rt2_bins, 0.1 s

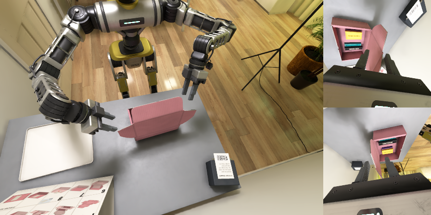R 536 -188 253, 6 55 -83, -100 -1 -8, 44. L 503 149 272, 47 -31 -83, 88 8 47, 45. Base. Camera 799 -104 801, -44 20 -87, 31 95 6

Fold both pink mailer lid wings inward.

0 128 128 128 128 128 128 152 132 134 125 121 140 124 152 128 128 128
